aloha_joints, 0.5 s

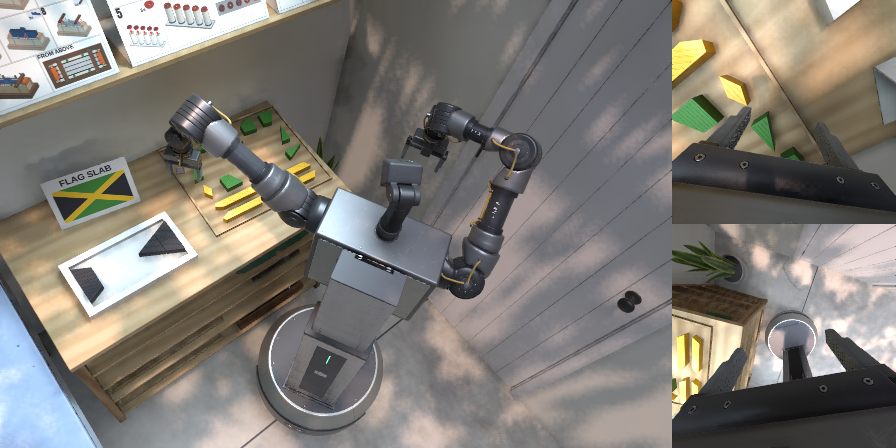R joints 139 3 -113 99 -62 45 -172, 456 -25 274, 0 0 -100, 0 -100 0, 110. L joints 8 130 -68 109 -27 23 107, 163 701 80, 0 0 -100, -22 98 0, 88. Torso joints 680. Base. Camera -751 62 1574, 54 5 -84, 35 -92 17
[0.145, 2.275, -1.190, 1.902, -0.472, 0.408, 1.860, 0.80, 2.424, 0.044, -1.972, 1.721, -1.074, 0.789, -3.009, 1.00, 0.680, 0.000, 0.000, 0.000]

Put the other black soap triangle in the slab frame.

[-0.131, 2.248, -0.762, 1.886, -0.535, 0.405, 1.748, 0.81, 2.423, 0.045, -1.972, 1.722, -1.073, 0.789, -3.009, 1.00, 0.680, 0.000, 0.000, 0.000]
